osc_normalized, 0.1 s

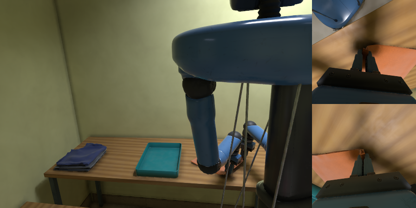R 483 -232 42, 10 9 -99, -82 -56 -14, 8. L 371 -70 42, 12 7 -99, 81 57 14, 15. Base. Camera -578 458 746, 96 -12 -25, -14 -99 -7

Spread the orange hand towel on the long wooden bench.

[0.015, 0.010, 0.027, 0.000, 0.000, 0.000, 0.91, 0.015, 0.013, 0.027, 0.000, 0.000, 0.000, 0.83, 0.000, 0.000, 0.000]
